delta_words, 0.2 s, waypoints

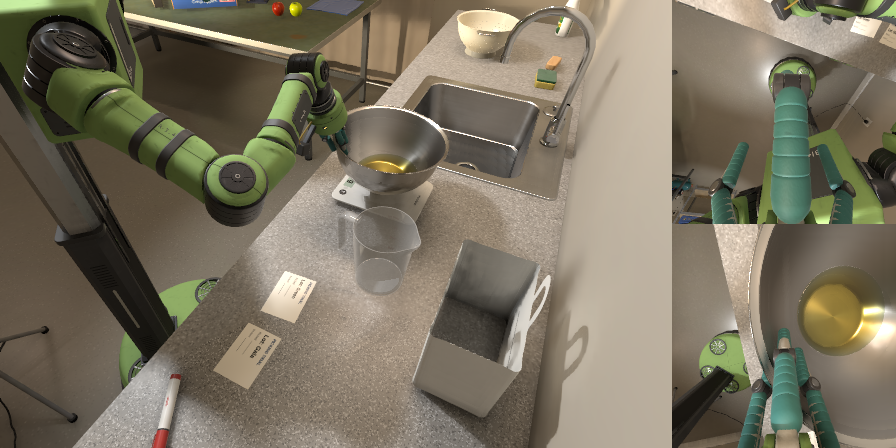R 13 531 778, 28 91 31, 96 -26 -11, 24. L -185 224 806, 0 100 0, 31 0 -95, 102. Camera 673, 0 71 70, 100 0 0

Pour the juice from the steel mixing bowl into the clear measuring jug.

R left 3 up 30 away 2 cw 7 tipleft 1 close 24 L left 1 tipaway 0
